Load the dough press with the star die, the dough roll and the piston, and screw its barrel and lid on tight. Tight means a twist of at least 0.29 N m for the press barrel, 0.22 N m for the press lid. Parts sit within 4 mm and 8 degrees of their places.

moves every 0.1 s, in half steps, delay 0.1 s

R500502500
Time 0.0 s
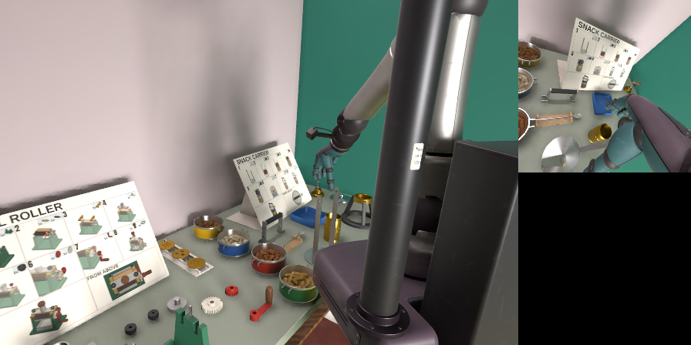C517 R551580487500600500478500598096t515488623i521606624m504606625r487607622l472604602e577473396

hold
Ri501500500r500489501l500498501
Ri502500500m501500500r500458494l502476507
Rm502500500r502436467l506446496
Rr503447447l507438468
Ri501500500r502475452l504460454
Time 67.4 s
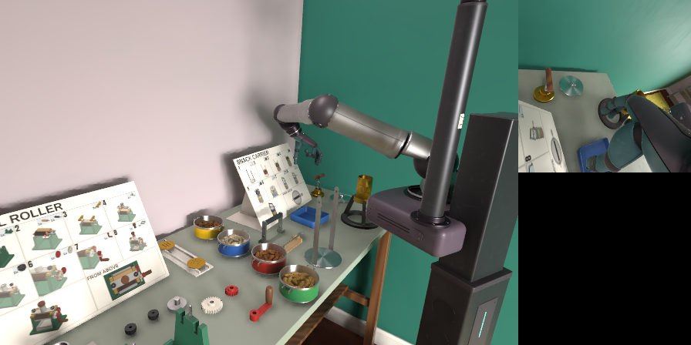C517 R552591585500600500600500505075t515502625i524592626m506592625r490540566l479540559e550528497

R501454522500486500500
R501444541500474500500
R501442559500456500500
R502450573500440500500
R503462587500426500500
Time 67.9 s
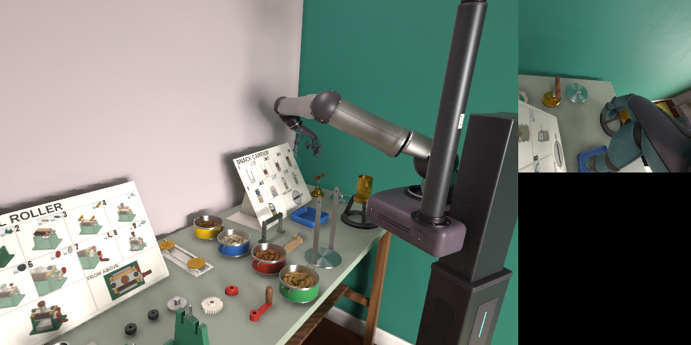C517 R551581592500600499597500523075t515502625i524592626m506592625r490540566l479540559e553523500

R503476598500418502500
R504490608502414502500
R507502613502412502500
R508520611502412502500e534484552
R509534607502412502500
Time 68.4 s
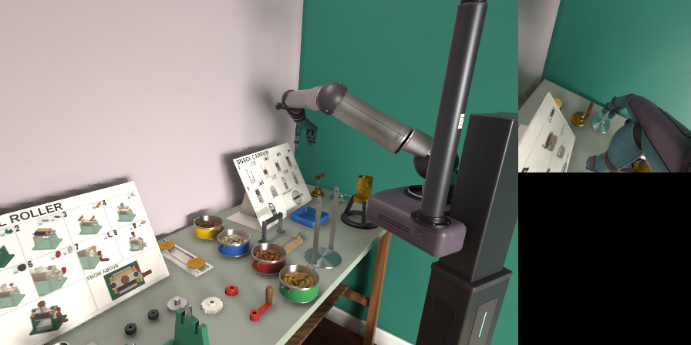C517 R552578614500600499568501574075t515502625i524592626m506592625r490540566l479540559e559518508

R508552599502412502500
R504564593502412502500
R502576584502412502500
R499584576502414502500
R501590567503414503500
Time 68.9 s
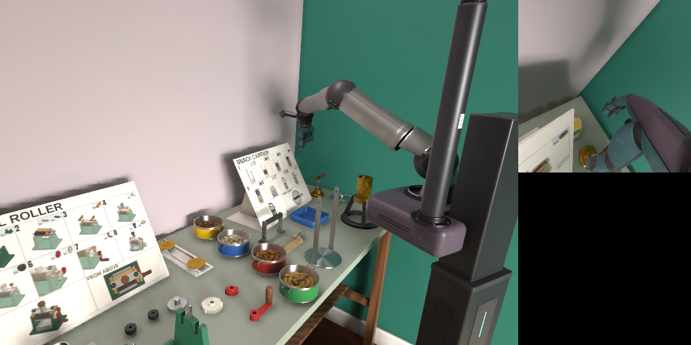C517 R552588632501600498516501599075t515502625i524592626m506592625r490540566l479540559e568517521

R501596559501414504500
R502598547501418504500
R500600535501424504500
R501596522503440503500
R502588516503456503500
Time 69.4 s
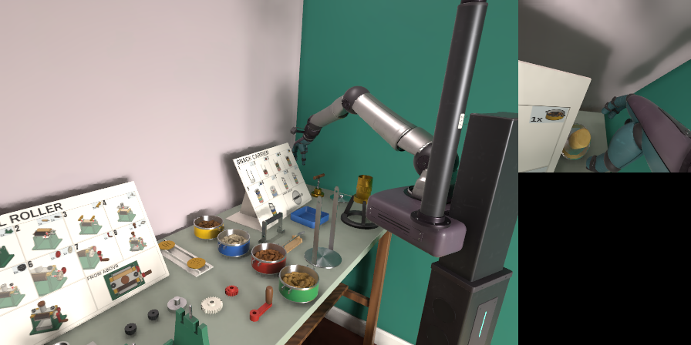C517 R552608644501600499457502590075t515502625i524592626m506592625r490540566l479540559e588523542

R502572508501474504500
R503554503
R502532500
hold
R502506498
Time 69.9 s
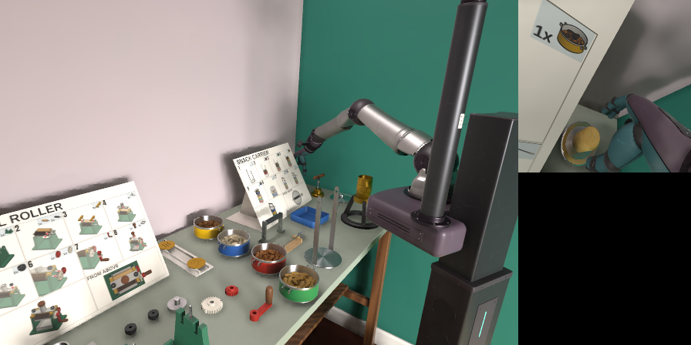C517 R552621647500600500440500580075t515502625i524592626m506592625r490540566l479540559e596534550

hold
hold
R503512497500498500500m500499500
R503524497t500505500i499497500m500497500r500500498l500500499
R503540497t500499500i499500500m500499500r499500500l500499500
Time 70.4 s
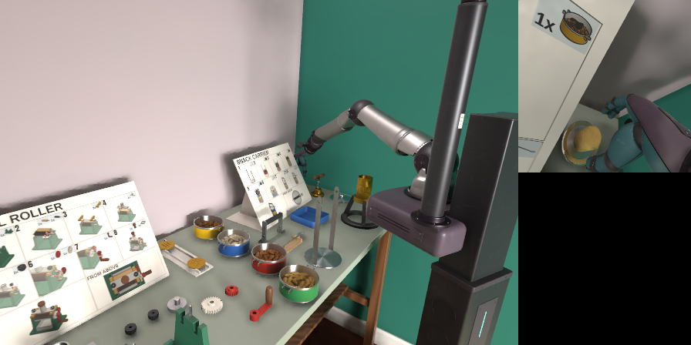C517 R552623647500600500439500579075t515502625i524592626m506592625r490540566l479540559e596534551

R501546496t500504500i500497500m500497500r500500499l500500499
R502544498502500500500t500499500i500499500m500499500r500500501l500500501
R502534500t500505500i500497500m500497500r500500499l501500500
R502520500t500500499i500499500m501500500r500500501l501500501
Rt500502500i500499500m500498500
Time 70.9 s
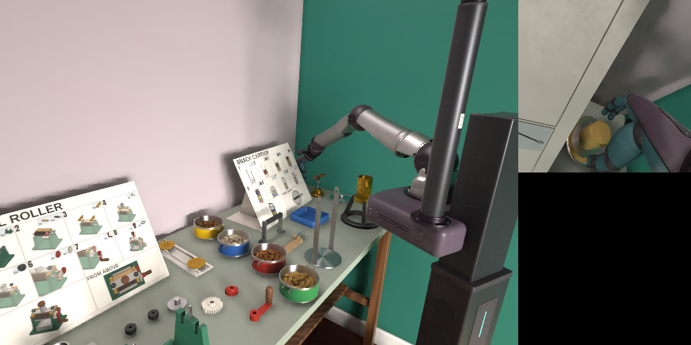C517 R552631647500600500439500579068t515505625i523589626m506588626r490540565l479539559e597539552

Rt500498500i500501500m500501500
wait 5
R500500500
hold
hold
hold
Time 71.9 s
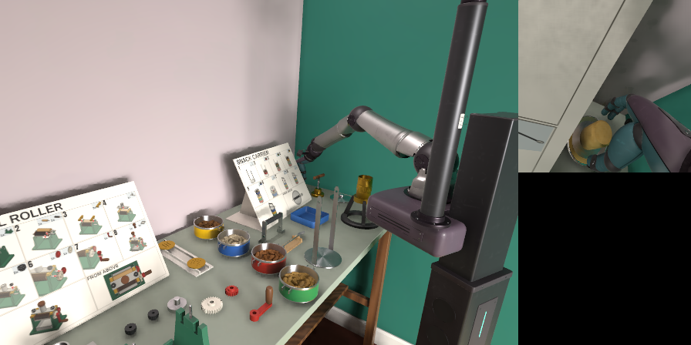C517 R552632647500600500439500579070t515504625i523589626m506589626r490540566l479539560e597540552

Rt500503500i500496500m500495500
hold
Ri500496500m500495500
Rt500503500i500496500m500495500
Ri500496500m500495500
Rt500503500i500496500m500495500
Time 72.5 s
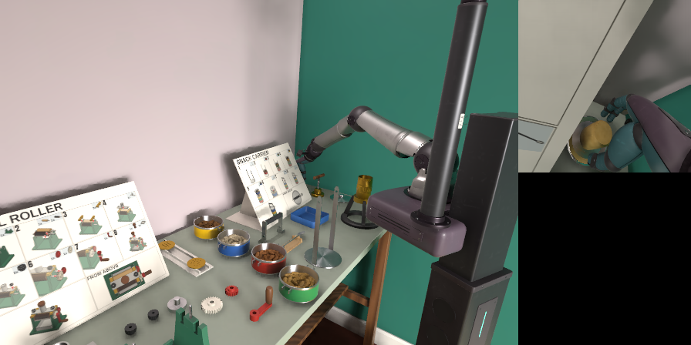C517 R552632647500600500439500579060t515508625i523584626m506582626r490540566l479539560e597540552

Rt500503500i500495500m500495500
Rt500503500i500495500m500495500
Rt500503500i500495500m500494500
Rt500503500i500495500m500495500
Rt500504500i500495500m500494500
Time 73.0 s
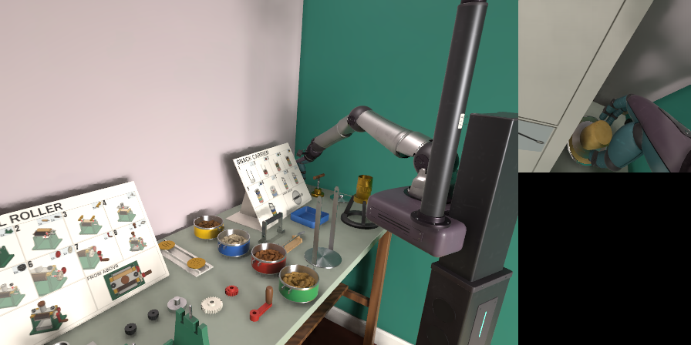C517 R552632647500600500439500579049t515512625i523577626m506574626r490540566l479539560e597540552

Rt500505500i500494500m500494500
Rt500505500i500494500m500494500
Rt500500499i500494500m500499500
Ri500497499
Rt500506499m500497498r500500499
